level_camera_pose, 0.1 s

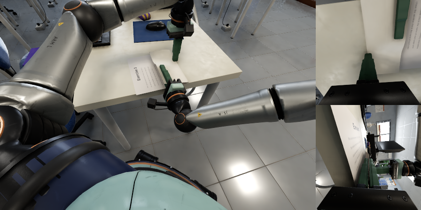R 17 324 385, -28 0 96, 21 -98 6, 2. L 73 331 464, -1 100 2, -96 0 -26, 0. Camera 1084, 0 83 56, 100 0 0
R504581346472500596521402506002 L518583366499600502404500474000

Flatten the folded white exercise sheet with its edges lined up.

R504581346472500596521402506000 L519582366499600502403499474000
